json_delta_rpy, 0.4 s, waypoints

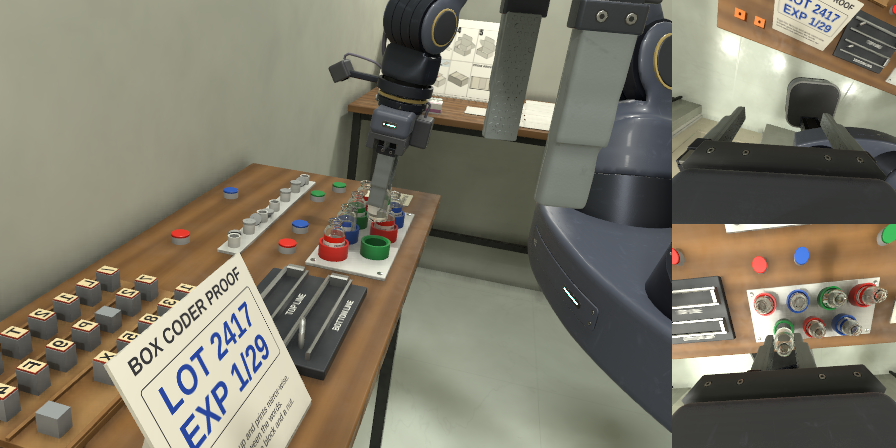R 373 -143 96, 10 -3 -99, -24 -97 1, 28. L 329 292 282, 0 0 -100, 0 -100 0, 110. Camera 425 597 353, 0 -92 -38, -100 -4 9

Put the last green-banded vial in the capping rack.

{"right": {"position": {"x": -2.3, "y": 1.5, "z": -27.3}, "rotation": {"roll": 0.2, "pitch": 0.0, "yaw": 0.0}, "grip": 0.23}, "left": {"position": {"x": 0.1, "y": 0.1, "z": -0.1}, "rotation": {"roll": 0.0, "pitch": -0.1, "yaw": 0.0}}}
